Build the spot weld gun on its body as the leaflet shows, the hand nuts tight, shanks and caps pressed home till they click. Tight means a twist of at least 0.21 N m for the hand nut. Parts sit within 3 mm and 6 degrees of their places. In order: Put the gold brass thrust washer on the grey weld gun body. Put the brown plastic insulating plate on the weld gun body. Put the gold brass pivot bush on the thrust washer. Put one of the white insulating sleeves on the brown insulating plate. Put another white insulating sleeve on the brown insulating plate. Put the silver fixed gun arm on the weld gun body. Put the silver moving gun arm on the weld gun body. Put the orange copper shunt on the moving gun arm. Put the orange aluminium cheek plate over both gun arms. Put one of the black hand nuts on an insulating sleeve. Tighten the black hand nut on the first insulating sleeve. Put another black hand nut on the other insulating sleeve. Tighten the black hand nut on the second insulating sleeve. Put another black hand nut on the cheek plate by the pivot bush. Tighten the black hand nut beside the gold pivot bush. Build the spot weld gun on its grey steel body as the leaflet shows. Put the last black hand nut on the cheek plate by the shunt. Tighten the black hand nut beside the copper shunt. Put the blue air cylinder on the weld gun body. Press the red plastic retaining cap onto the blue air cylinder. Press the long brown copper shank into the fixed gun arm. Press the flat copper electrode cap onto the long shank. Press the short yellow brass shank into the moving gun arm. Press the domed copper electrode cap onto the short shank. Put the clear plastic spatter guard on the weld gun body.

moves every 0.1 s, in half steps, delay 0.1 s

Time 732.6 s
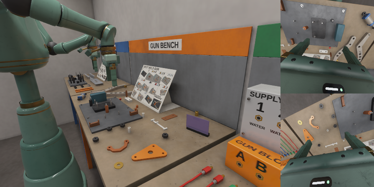C518 R463542430500600500463500593110e412464383 L414540530500600501465499594110e344498535

hold
Le503498521
L500498500e507494556
Le512486579
Le515478585
R498498500 Le521470584
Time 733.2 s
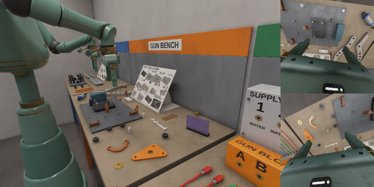C518 R463542430499600500463500593110e412464383 L415540530500600502465498594110e345497545

Le524462581
Le527454573
Le530448567
Le533444562
Le536440554
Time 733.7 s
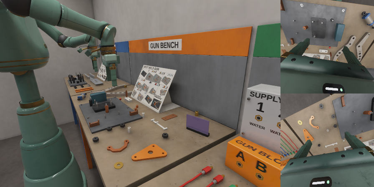C518 R462542430499600500463500593110e412464383 L414540530500600502465498594110e353483568

Le536436544
Le537434536
Le538432528
L498500500e539430522
Le536432514
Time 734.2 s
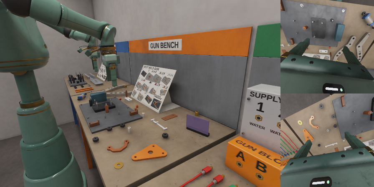C518 R463542430499600500463500593110e412464383 L414540530500600502465498594110e363466577

hold
Le510482502
hold
L500498500
hold
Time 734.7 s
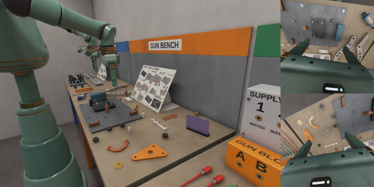C518 R462542430499600500463500593110e412464383 L414540530500600501465499594110e366460578

B500500503
B500500516
B500500532
B500500541
B500500539
B500500525
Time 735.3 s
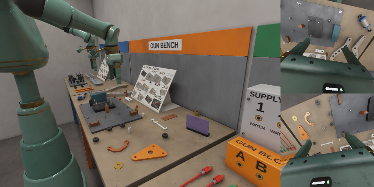C518 R466542441500600500456500590110e419464390 L410540537499600501457499591110e358460580

hold
hold
hold
hold
hold
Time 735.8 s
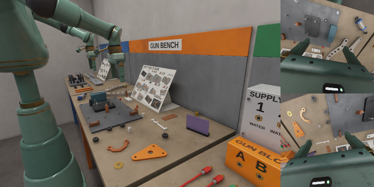C518 R467542447500600500452500588110e423464394 L407540540499600501454499589110e354460582

hold
R498508500e498512500 L498508500e498512500
R500522498e498528500 L498522498e496530499
R500538498e498544502 L500538498e496546499
R500548500e498550502 L500548500e496556497
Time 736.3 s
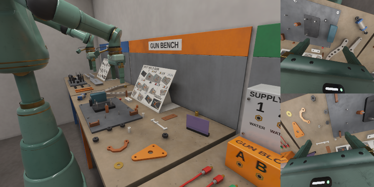C518 R467545447500600500452500588110e422469394 L407544540499600501454499589110e353466581

R498554502e495554503 L500554502e494558497
R498550502e497550504 L500550502e496552497
R500540500e498544500 L498540498e498546500
R500538498e500544500 L498538498e498546500
R498540500e498544500 L500540500e498546500
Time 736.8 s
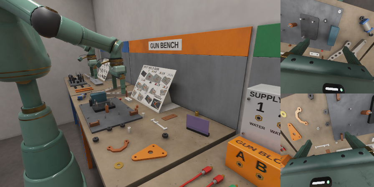C518 R467558447500600500452500588110e421482395 L407557540499600501454499589110e352480581

R498540500e498544500 L500540500e498546500
R500530500e501540496 L500530500e497542504
R500516500e501528496 L498516500e497530506
hold
hold
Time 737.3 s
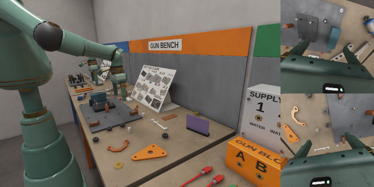C518 R467566447500600500452500588110e421491394 L407564540499600501454499589110e352489582

hold
hold
L500500500
R498498500
hold
Re502504498 L498498500e501504504
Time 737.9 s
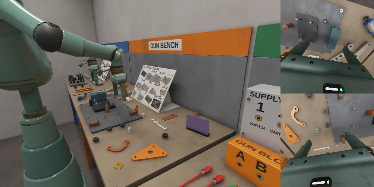C518 R467566447500600500452500588110e421490394 L407564540499600501454499589110e352489581

Le501506506
Re503510494 Le501508506
Re503510494 Le501508506
R500498500e503512494 L500498500e503510507
Re503514494 Le503512509
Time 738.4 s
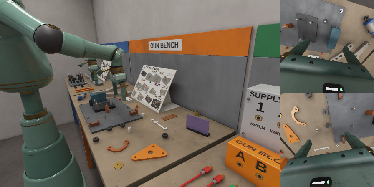C518 R467566447500600500452500588110e422493393 L407564540499600501454499589110e352491583

Re505516493 Le505512509
Re505516493 Le505514509
Re505518493 Le505514509
Re505520493 L500498500e504514511
R500498500e506522491 Le506516511
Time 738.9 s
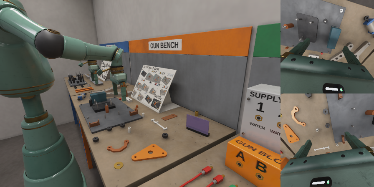C518 R467566447500600500452500588110e423496391 L407564540500600501454499589110e353494585

Re507522491 Le506518511
Re507522491 Le506518511
Re507524493 Le506516511
Re507524493 Le507516509
Re507522493 Le507516509
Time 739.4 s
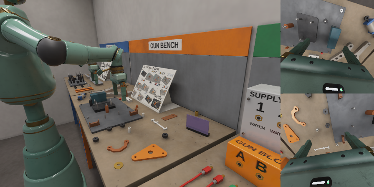C518 R467566447500600500452500588110e425504388 L407564540500600501454499589110e355499589

Re507522493 Le509514509
Re507524495 Le509514509
Re507524495 Le509516509
Re507524495 Le509516509
Re509524495 Le509514509
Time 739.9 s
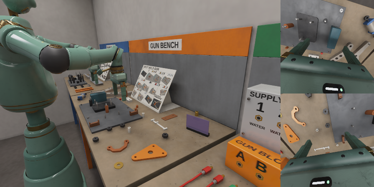C518 R467566447500600500452500588110e426509387 L407564540500600501454499589110e356502591

Re509526495 Le509514509
Re509526497 Le509516507
Re509524497 Le509514507
Re509524497 Le509514507
Re509526497 Le509514507
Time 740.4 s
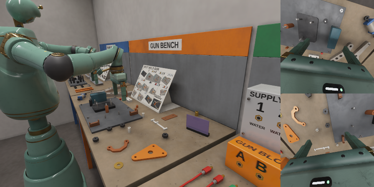C518 R467566447500600500452500588110e429517385 L407564540500600501454499589110e359507594

Re508526499 Le509514507
Re508524499 Le509512507
Re508524499 Le509512506
Re508520499 Le507510505
Re506516501 Le506508503
